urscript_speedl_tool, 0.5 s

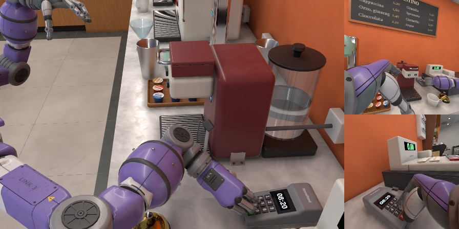R 179 589 464, 72 69 6, 29 -22 -93, 0, tips 21 44 80, 17 47 124, 6 44 74, -10 41 66. L -310 341 892, 39 63 -67, -90 43 -12, 96, tips 15 12 123, 21 -106 124, 4 -106 125, -13 -107 122. Camera 638, -1 60 80, 100 1 0

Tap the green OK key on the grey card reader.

speedl(in_tool([-0.043, 0.000, 0.005, 0.00, 0.00, 0.00]), a=5) # right
rq_move(255) # right
set_thumb([0.000, 0.000, 0.000]) # right
set_index([0.000, 0.000, 0.000]) # right
set_middle([0.000, 0.000, 0.000]) # right
set_ring([0.000, 0.000, 0.000]) # right
speedl(in_tool([0.000, 0.000, 0.000, 0.00, 0.00, 0.00]), a=5) # left
rq_move(0) # left
set_thumb([0.000, 0.000, 0.000]) # left
set_index([0.000, 0.000, 0.000]) # left
set_middle([0.000, 0.000, 0.000]) # left
set_ring([0.000, 0.000, 0.000]) # left
